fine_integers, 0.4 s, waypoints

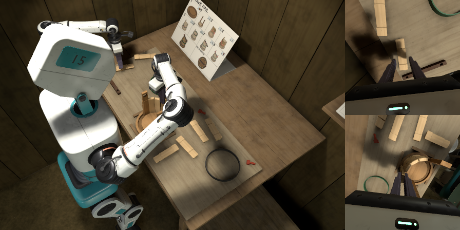R 426 36 156, 0 -1 -100, -97 -23 0, 11. L 385 447 66, 0 0 -100, -26 -97 0, 46. Base. Camera 2 -705 1299, 30 47 -83, 84 -54 0
42599,3599,15578,24622,-19450,70,1057,38520,44667,6587,31131,-4091,-36,4628,0,0,0

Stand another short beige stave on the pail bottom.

42064,3283,14700,24620,-19449,73,0,38666,44749,3983,31152,-4104,0,4629,1,0,-1
